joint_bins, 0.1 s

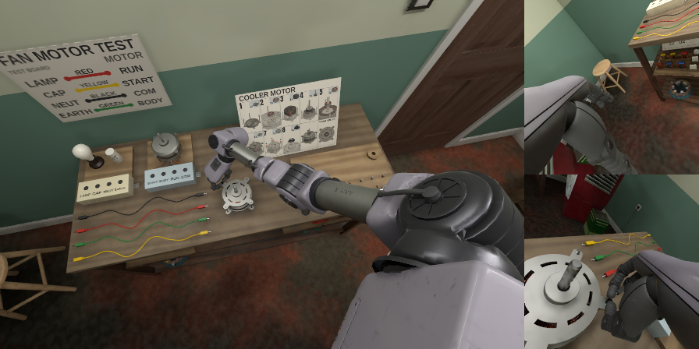R joints 30 11 46 47 -75 -91, 528 -274 79, 0 0 -100, 28 96 0, 0, tips 16 34 109, 21 54 110, 5 45 66, -12 41 59, -27 39 54. L joints -52 49 123 -4 -37 59, 265 414 197, 0 0 -100, -99 -14 0, 96, tips 15 12 123, 26 -105 124, 5 -106 125, -16 -106 122, -40 -102 103. Torso joints 662. Base. Head -57 65. Camera 193 -51 953, 23 -35 -91, -84 -54 0

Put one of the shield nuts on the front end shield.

116 128 147 125 139 155 0 128 128 128 128 127 127 128 128 127 128 128 128 128 128 128 128 128 128 128 128 128 255 128 128 128 128 128 128 128 128 128 128 128 128 128 128 128 128 128 128 128 128 128
